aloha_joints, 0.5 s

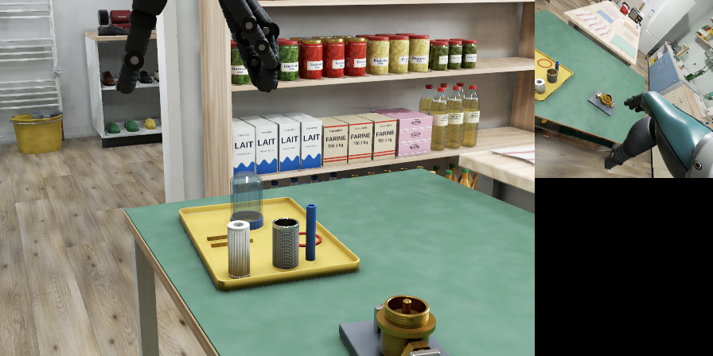R joints 40 123 -18 122 113 -62 20, 373 -365 335, 0 0 -100, 100 0 0, 96, tips 15 -12 123, 21 106 124, 4 106 125, -13 107 122, -28 104 102. Torso joints 630. Base. Camera 302 -919 411, 23 93 -29, 97 -24 0
[0.690, 2.140, -0.317, 2.121, 1.968, -1.083, 0.343, 1.00, 0.015, -0.012, 0.123, 0.021, 0.106, 0.124, 0.004, 0.106, 0.125, -0.013, 0.107, 0.122, -0.028, 0.104, 0.102, 0.630, 0.000, 0.000, 0.000]

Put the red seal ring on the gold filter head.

[0.687, 2.141, -0.312, 2.125, 1.968, -1.083, 0.348, 1.00, 0.015, -0.012, 0.123, 0.021, 0.106, 0.124, 0.004, 0.106, 0.125, -0.013, 0.107, 0.122, -0.028, 0.104, 0.102, 0.630, 0.000, 0.010, 0.048]
